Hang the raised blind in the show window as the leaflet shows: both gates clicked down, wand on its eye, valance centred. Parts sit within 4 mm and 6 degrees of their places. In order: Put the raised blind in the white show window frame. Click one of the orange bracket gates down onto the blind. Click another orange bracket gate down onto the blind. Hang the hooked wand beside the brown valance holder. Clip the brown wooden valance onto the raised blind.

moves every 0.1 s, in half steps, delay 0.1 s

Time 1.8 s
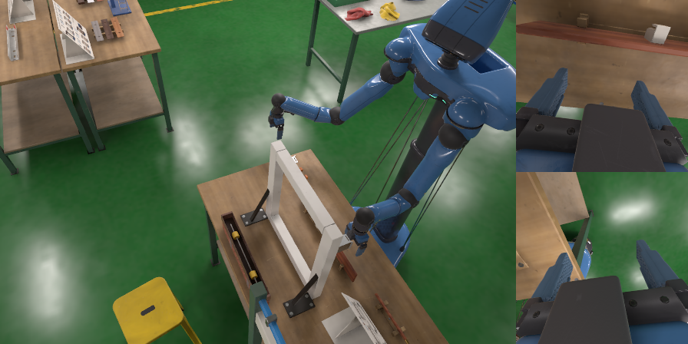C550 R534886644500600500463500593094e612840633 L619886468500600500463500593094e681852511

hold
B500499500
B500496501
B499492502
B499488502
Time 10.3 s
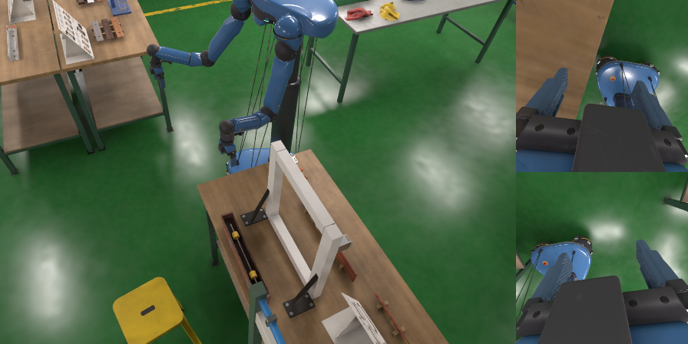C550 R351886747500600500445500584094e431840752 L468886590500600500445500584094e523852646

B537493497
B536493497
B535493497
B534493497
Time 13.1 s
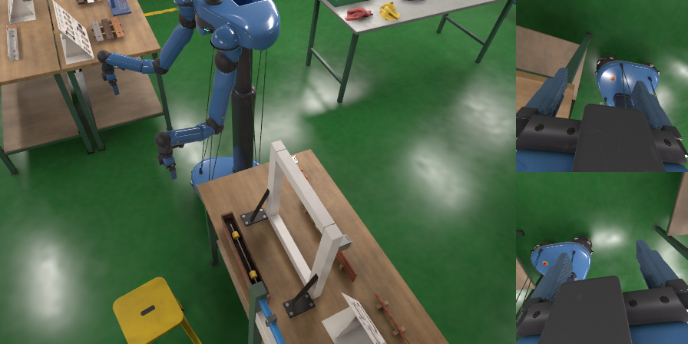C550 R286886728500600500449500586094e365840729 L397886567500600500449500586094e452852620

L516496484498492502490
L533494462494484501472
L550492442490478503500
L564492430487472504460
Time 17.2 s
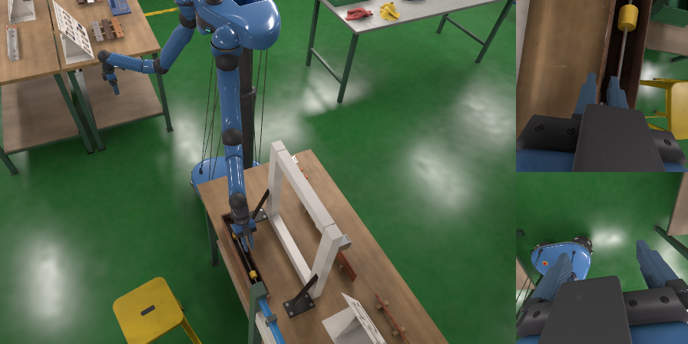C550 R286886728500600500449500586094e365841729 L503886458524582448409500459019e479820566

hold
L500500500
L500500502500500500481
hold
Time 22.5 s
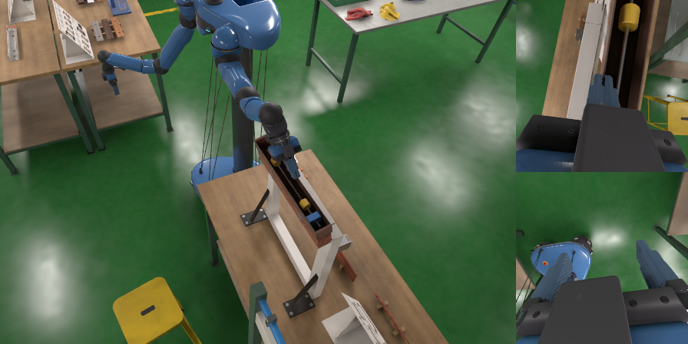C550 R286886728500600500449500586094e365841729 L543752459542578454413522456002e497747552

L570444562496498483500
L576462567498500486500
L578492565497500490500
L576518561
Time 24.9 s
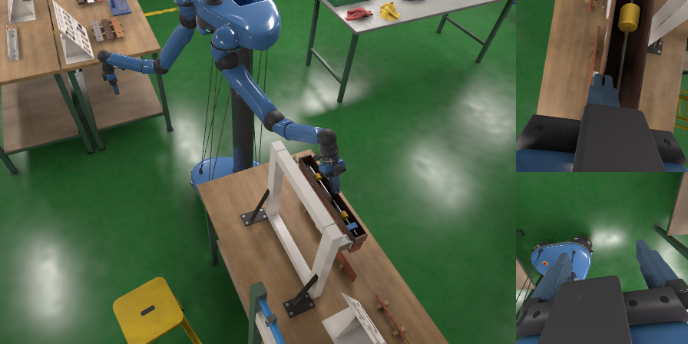C550 R286886728500600500449500586094e365841729 L590816489525582448409500458002e526799575

hold
hold
L497494504
hold
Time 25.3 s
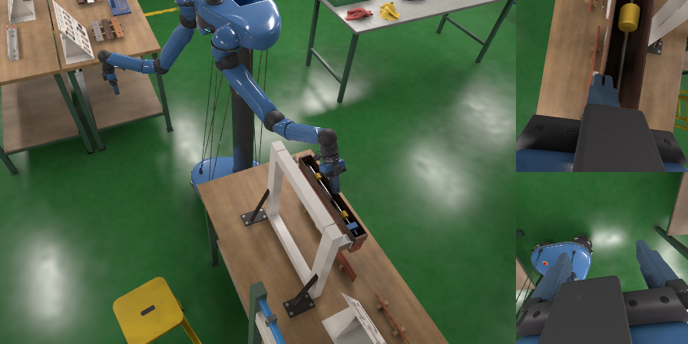C550 R286886728500600500449500586094e365841729 L590816489524582448409500458002e526799575

hold
hold
L492492503
L484490500500502502500
L480492495
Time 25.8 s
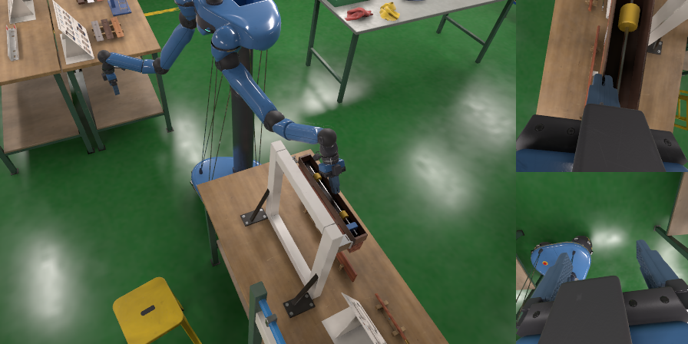C550 R286886728500600500449500586094e365841729 L590816489525582448409500458002e526800575

L479492493
L475494494
L473492492
L467492487
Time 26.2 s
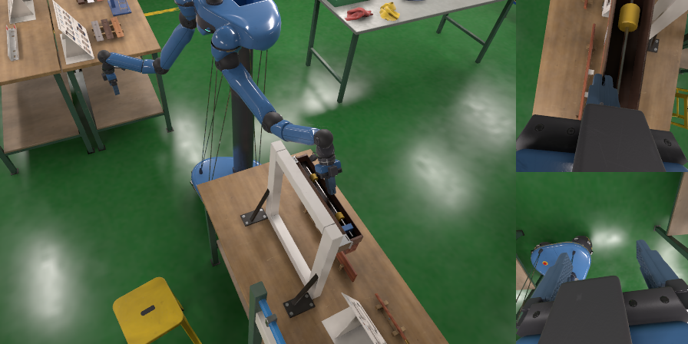C550 R286886728500600500449500586094e365841729 L585816488524582448409500458002e524801574

L461492487
L459492486
L458494484
L463494487
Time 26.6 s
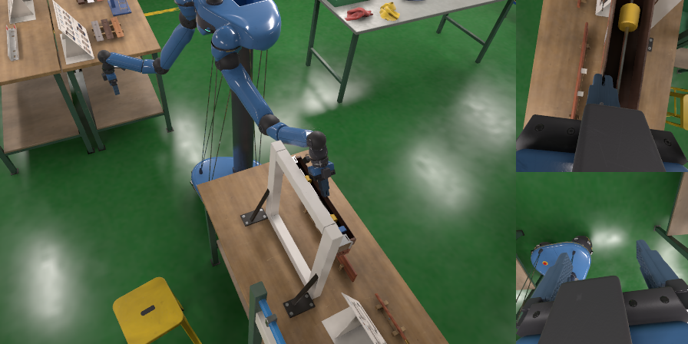C550 R286886728500600500449500586094e365841729 L577816484524582448409500458002e520803572

L471494490
L478494495
L482494496
hold
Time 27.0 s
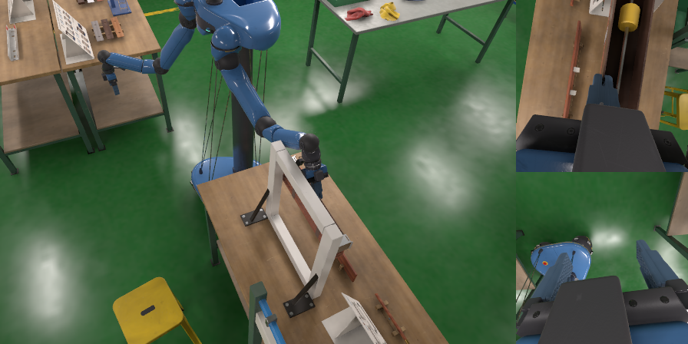C550 R286886728500600500449500586094e365841729 L571816481524582448409500458002e516804570

hold
hold
hold
L496498501500500500515
L496498501500500500512
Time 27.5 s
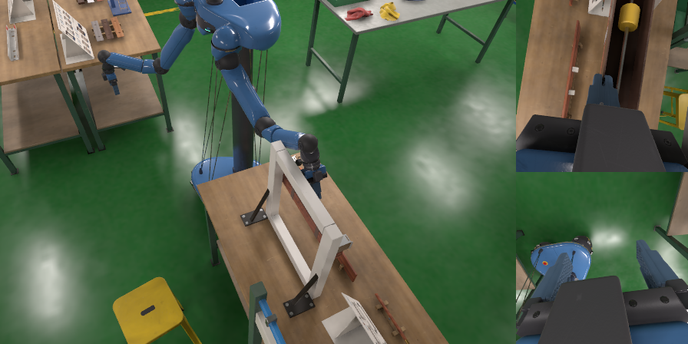C550 R286886728500600500449500586094e365841729 L570816481524582448409500458002e516804570

hold
hold
hold
hold
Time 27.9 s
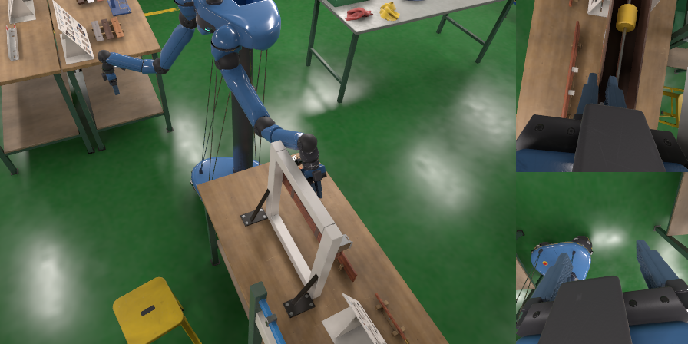C550 R286886728500600500449500586094e365840729 L569815481524582448409500458014e516804570

R501500506497500504487 L502492500
R506500517495502509500 L502472500
R510500530491504519465 L501450506498502500500
R512500544486504526500 L500436512494504501500
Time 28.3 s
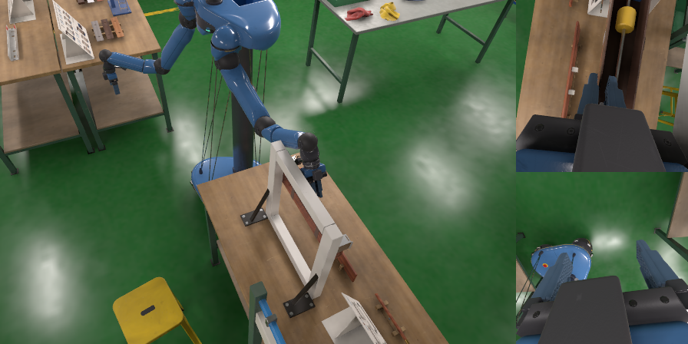C550 R286886729498600499449500586094e367842730 L569814481524582448409500458014e516803569

R515502553484504530460 L497424522488508502503
R515502554484504532465 L491410533480512501500
R515500554483506534477 L482406544476516501506
R517498553481506534500 L467408548473522502500
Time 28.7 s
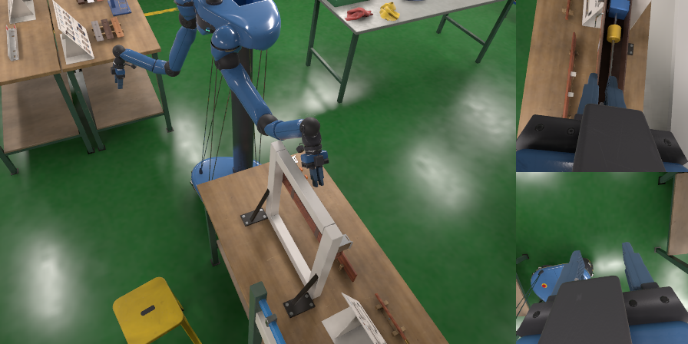C550 R290886740475596487452499588050e381849735 L568796485520577439407496464017e520801571

R517498553484506532500 L451418548475526505500
R517498553484506532500 L435430546477528505500
R519496551483506534500 L417446543477530505504
R519494551485506532500 L403462543479532503500
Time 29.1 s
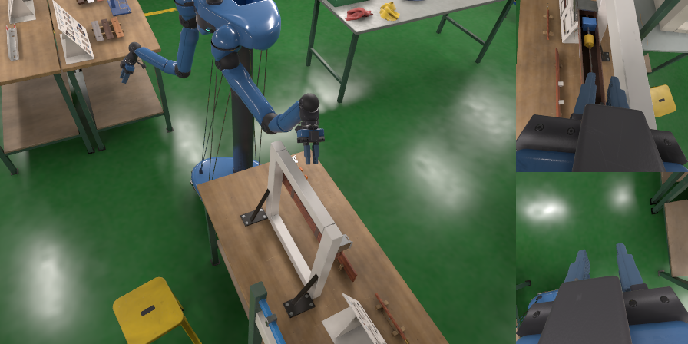C550 R293886752451584477456499590041e395853737 L558778496506564423402488483020e524805576

R516494543488504527500 L396478540483532504500
R512496532489504521500 L390492535487532504500
R507498519492502513500 L387504531490532503500
R501500508 L385514529492532503500
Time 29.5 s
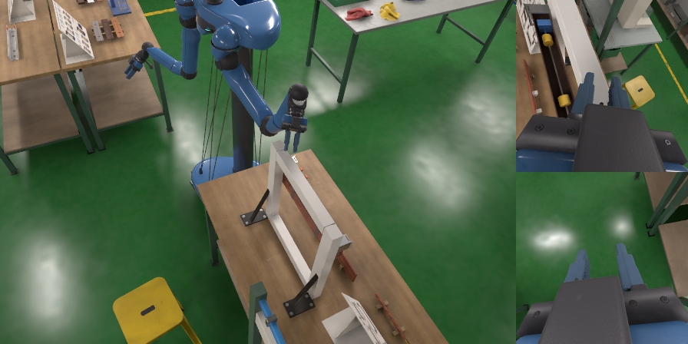C550 R297885762434569471460500592041e403854737 L536772505486553416401486507024e521813580

L387522527494530503504
L388526525494530501500
L388530523496528501500
L390534521496528501500
